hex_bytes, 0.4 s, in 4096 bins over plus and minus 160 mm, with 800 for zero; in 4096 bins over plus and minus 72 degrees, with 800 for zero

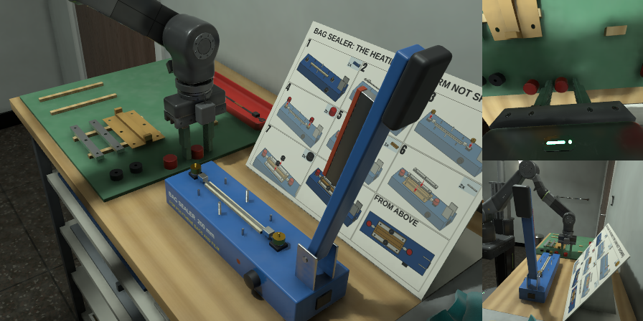R -83 545 863, 0 100 0, 80 0 60, 40. Base. Camera 571, 0 55 83, 100 -1 0

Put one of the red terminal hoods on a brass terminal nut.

7F77E27FC80A7F47F2FFF800800800
